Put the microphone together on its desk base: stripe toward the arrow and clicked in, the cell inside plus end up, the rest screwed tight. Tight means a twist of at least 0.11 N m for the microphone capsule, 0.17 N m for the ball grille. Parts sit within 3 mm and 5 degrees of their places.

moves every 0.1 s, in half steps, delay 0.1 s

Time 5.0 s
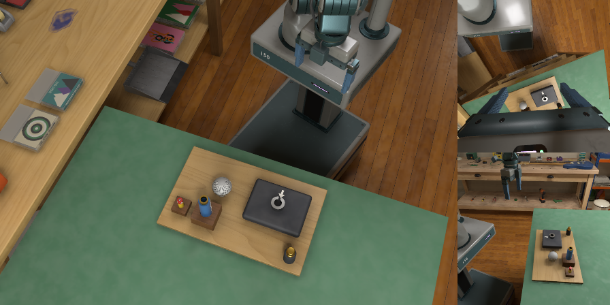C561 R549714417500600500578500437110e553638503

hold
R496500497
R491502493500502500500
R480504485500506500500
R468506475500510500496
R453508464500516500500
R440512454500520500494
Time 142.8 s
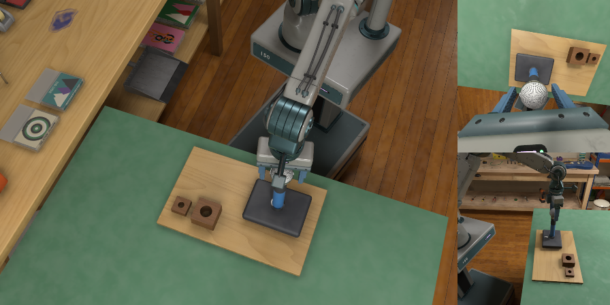C561 R526743370500600500400500508073e560658447

R500500500500434500500
R500498500500434500500
R500500500500434500500
R500500502500434500500
R500500502500434500500
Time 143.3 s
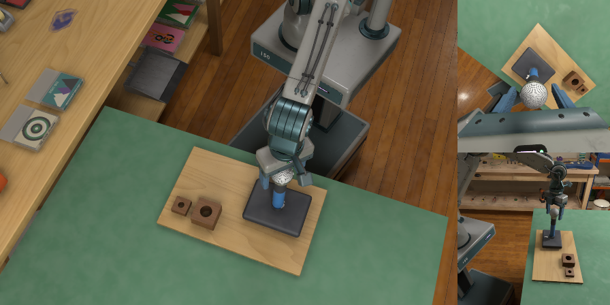C561 R526743369500600500412500452073e556657448

R500500500500434500500
R500500500500432500500
R500500500500432500500
R500498502500434500500
R500500500500434498500
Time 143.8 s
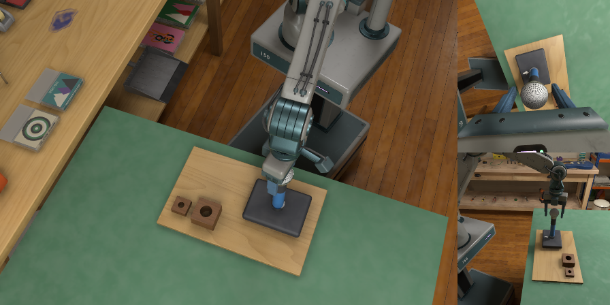C561 R526743370500600500454500411073e553656449

R500500500500434500500
R500500500500434500500
R500498500500434500500
R500500500500434500500
R498500500500432500500
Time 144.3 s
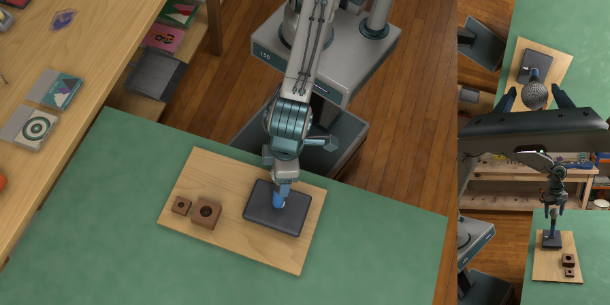C561 R527743370500600500509500400073e549656450

R500500500500432500500
R500500500500434500500
R500500500500434500500
R502500500500434500500
R500500500500434500500
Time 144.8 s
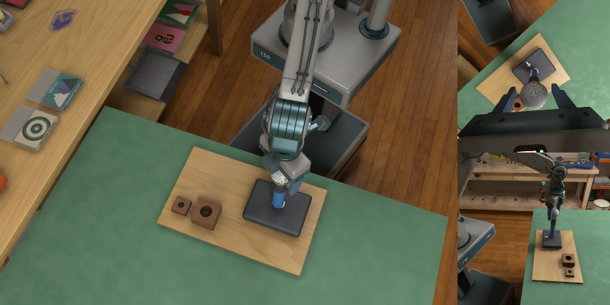C561 R526743370500600500563500422073e545655451

R500500500500434500500
R498500500500438500500
R500500500500460500500
hold
hold
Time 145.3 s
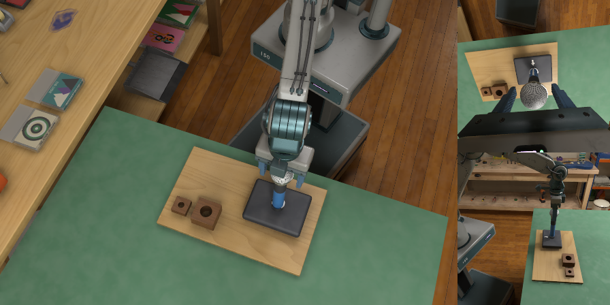C561 R526743370500600500593500463073e542655451

hold
R500500502
hold
hold
R500498500500500500495
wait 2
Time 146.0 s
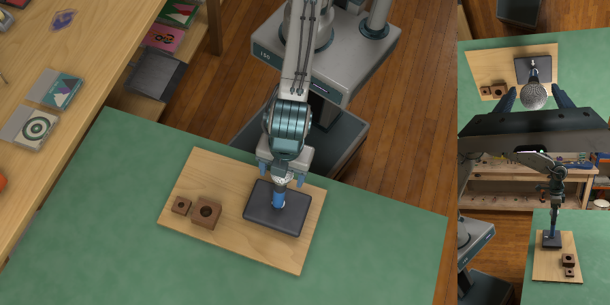C561 R526743370500600500593500464072e542655452

R500500500500500500495
hold
R500500500500500500495
hold
R500500500500500500495
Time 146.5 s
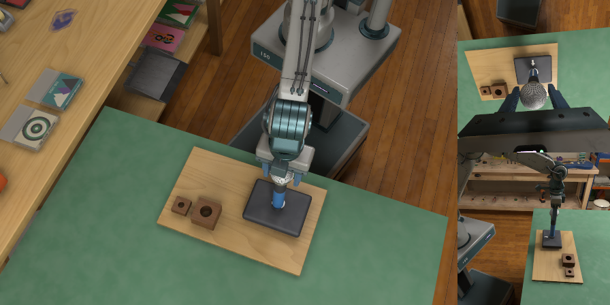C561 R527743370500600500593500464058e542655451

hold
R500500502500500500495
hold
R500500500500500500495
hold
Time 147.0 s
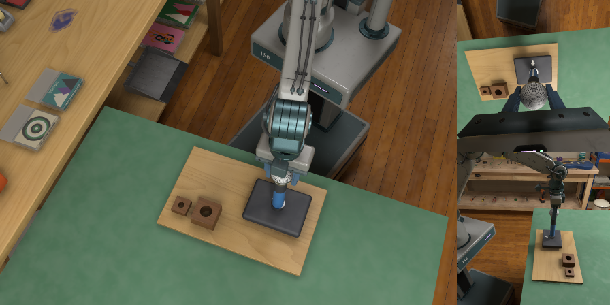C561 R527743370500600500593500464049e542655452

hold
hold
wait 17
R500500502500508500500
R500500500500538500500
R500500500500566500500
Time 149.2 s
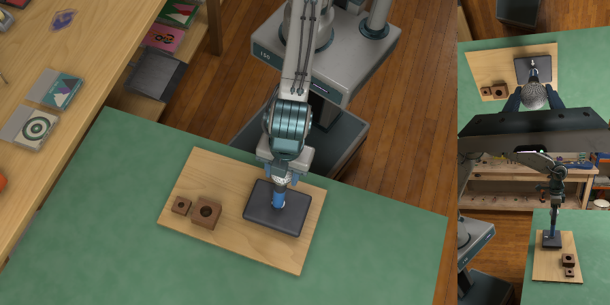C561 R527743370500600500592500460048e542655451

R500500500500582500500
R498500500500586500500
R498500500500588500500
R498500500500586500500
R500500502500586500500
